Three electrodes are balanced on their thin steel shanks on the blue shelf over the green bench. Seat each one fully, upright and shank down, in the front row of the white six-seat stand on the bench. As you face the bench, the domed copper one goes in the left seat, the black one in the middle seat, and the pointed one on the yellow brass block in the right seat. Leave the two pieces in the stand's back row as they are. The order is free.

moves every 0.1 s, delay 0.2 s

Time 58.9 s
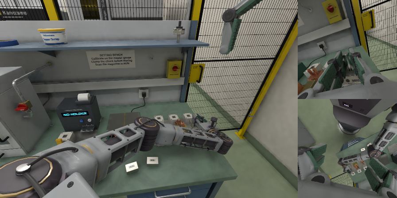C531 R543511298500600500421500561112e603495228 L575635411478511597598503522019e494594340

L499499500501500500500
L499498501503501500500
L499497501504501500500
L499497500504500501500
L499497498504500501500
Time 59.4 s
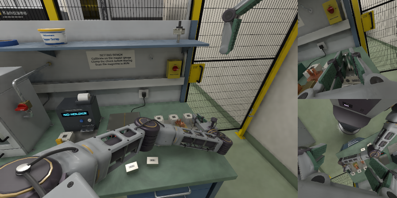C531 R543511298500600500421500561112e602495228 L575635412479509597598502521019e494594340

L499498497505500501500
L499498497506500501500
L500499497505500502500
L500500497504500501500
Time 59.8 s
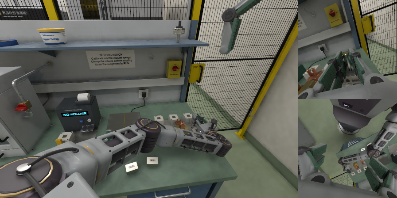C531 R543511297500600500421500561112e602495227 L575635411479502598598502521019e495595339

L498501499
L498501500
hold
hold
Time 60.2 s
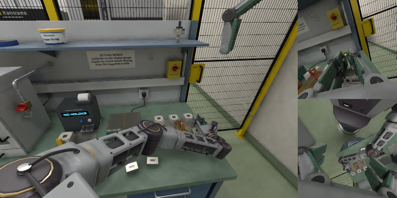C531 R543511297500600500421500561112e603495228 L575636411479498598598502521019e497596338

L499499500
hold
hold
hold
L499499499500500500529
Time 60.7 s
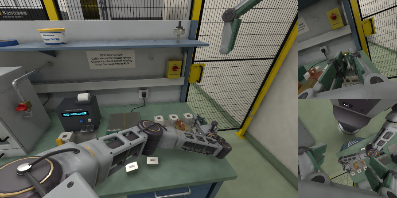C531 R543511298500600500421500561112e603495228 L575635411479498598598503521019e497596337

hold
hold
hold
hold
hold
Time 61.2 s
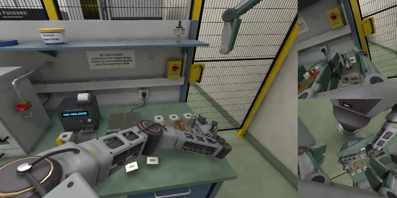C531 R543511298500600500421500561112e602495228 L575636411479498598598503521048e497596337

L499497495
L500497486500500499500
L501496477499500498500
L500495471498500498500
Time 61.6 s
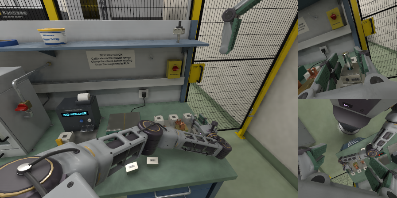C531 R543511297500600500421500561112e602495228 L575636410479498598598503521048e496596337

L496493469498501499505
L490492469497502499500
L483491472497503498507
L477490476496503499500
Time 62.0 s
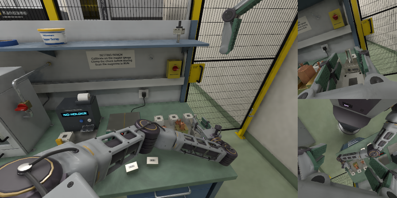C531 R543511297500600500421500561112e602495228 L575634399480501598598501520049e493596340

L472491478496504499500
L467492482497504499500e466494516
L461493485498503500500
L464495490
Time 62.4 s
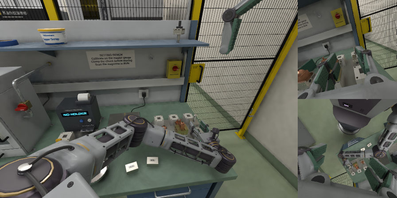C531 R543511297500600500421500561112e603495228 L566631388486508599599500514056e480595346

L472498495499500500505
L483499498
hold
hold
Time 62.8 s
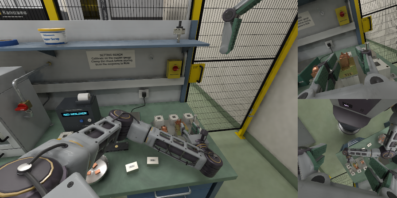C531 R543510298500600500421500561112e603495228 L552629383490511599599500510057e466593351

hold
hold
hold
L496500506501499500491
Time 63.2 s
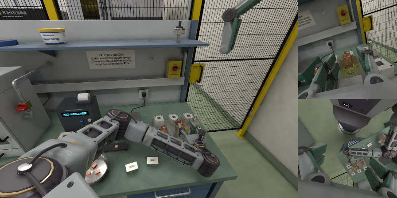C531 R543511298500600500421500561112e603495228 L551629383489511599599500511061e464593352

L494501514501499500484
L494501519500499500500
L496500518500499500491
L497499515
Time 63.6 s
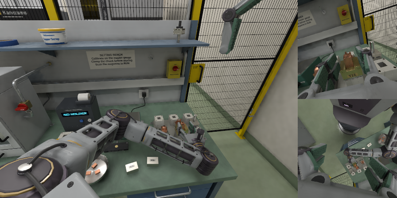C531 R543510298500600500421500561112e603495228 L549630387488510599599500512049e463592352

L498499512
L499498506
hold
L500498499
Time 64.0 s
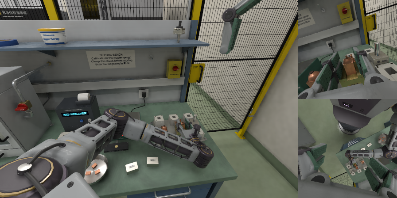C531 R543510298500600500421500561112e603495228 L548631394487510599599500513040e461592352

L500498499500500500460
hold
hold
hold
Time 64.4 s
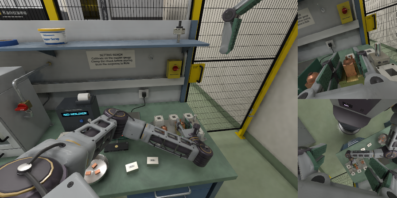C531 R543510298500600500421500561112e603495228 L548631394487510599599500513039e461592352

hold
hold
L500489498
L500480498
L500469499
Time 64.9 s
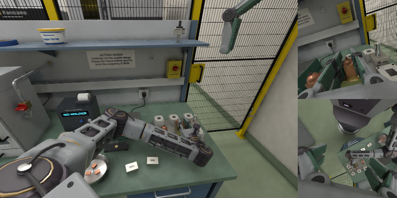C531 R543510298500600500421500561112e603495228 L548631394487510599599500513024e461592352

L500466498
L500464497
L502467498e502487504
L510473500e509489502
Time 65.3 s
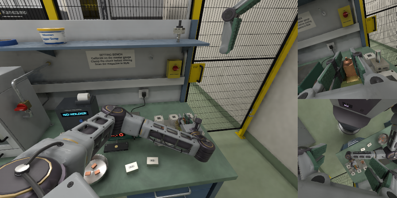C531 R543510297500600500421500561112e602495227 L548621394487511599599500513024e459588353

L518480501e518495499
L527487501e526497497
L532493501
L534495501501501500500
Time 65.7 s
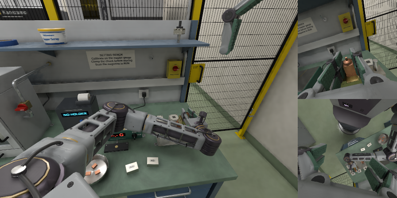C531 R543511297500600500421500561112e603495227 L553613395487511599599500513024e463584354

L534495501
L533496501
L531498501
L520503500
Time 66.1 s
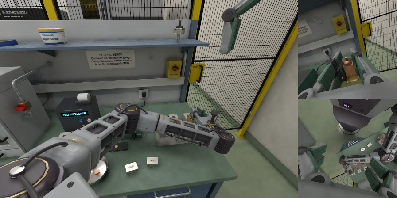C531 R543511297500600500421500561112e602495227 L567612397487510599599500513024e475585351

L510506499
L502504499
hold
hold
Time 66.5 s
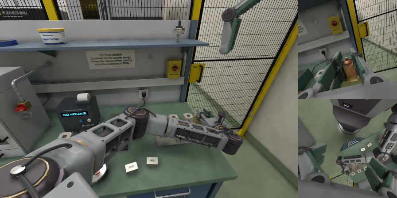C531 R543511297500600500421500561112e602495227 L575616398487510599599500513024e484586348

hold
hold
hold
hold
L500494497
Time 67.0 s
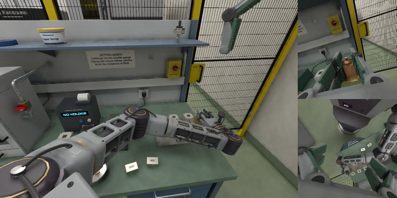C531 R543511297500600500421500561112e602495227 L575616398487510599599500513024e484586347

hold
hold
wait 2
L499498499500500501500
L499500499499500501500
